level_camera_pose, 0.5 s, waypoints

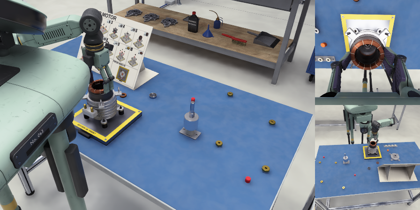R -221 621 942, -1 100 -1, 82 0 -57, 78. Base. Camera 796, 0 61 79, 100 0 0
R445655485499600499582500443078 B500500500

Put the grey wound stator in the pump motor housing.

R445657485499600499582500443066
